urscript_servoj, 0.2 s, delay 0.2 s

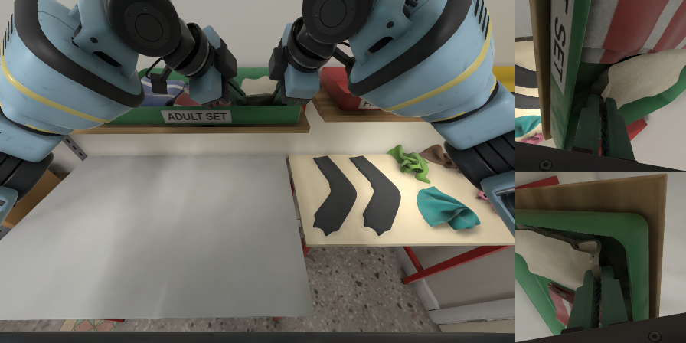R joints 119 21 -60 98 64 -97 -28, 583 -46 1140, 58 22 -79, -80 -5 -60, 5. L joints 116 27 -58 102 69 -83 -26, 582 40 1142, 55 -44 -71, 80 5 60, 5. Torso joints 394. Base. Head 0 46. Camera 199 0 1299, 70 0 -72, 0 -100 0
servoj([2.0814, 0.3639, -1.0514, 1.7168, 1.1231, -1.6867, -0.4862]) # right
rq_move(244) # right
servoj([2.0229, 0.4722, -1.0201, 1.7836, 1.2110, -1.4432, -0.4466]) # left
rq_move(244) # left
set_torso([0.394])
set_base([0.000, 0.000, 0.0000])
set_head([0.0016, 0.7988])

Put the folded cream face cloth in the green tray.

servoj([2.0863, 0.3635, -1.0461, 1.7231, 1.1320, -1.6982, -0.4789]) # right
rq_move(255) # right
servoj([2.0289, 0.4729, -1.0157, 1.7924, 1.2167, -1.4529, -0.4381]) # left
rq_move(240) # left
set_head([0.0016, 0.7999])
